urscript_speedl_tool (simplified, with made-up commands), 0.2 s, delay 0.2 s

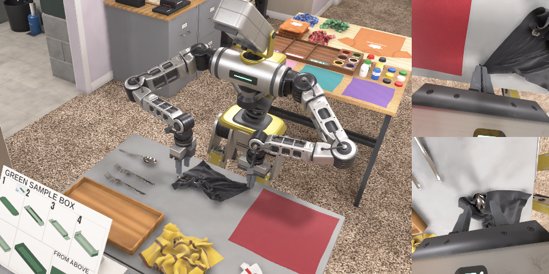R -37 1067 1242, 0 100 1, 53 -1 85, 42. L 225 1100 1196, -2 100 0, -86 -2 51, 2. Base. Camera 1952, 3 59 80, 100 -5 0

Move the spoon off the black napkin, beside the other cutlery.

right: speedl(in_tool([-0.008, -0.001, 0.063, 0.00, 0.00, 0.00]), a=5)
right: rq_move(157)
left: speedl(in_tool([0.000, 0.000, 0.000, 0.00, 0.00, 0.00]), a=5)
left: rq_move(255)
set_base([0.000, 0.000, 0.00])
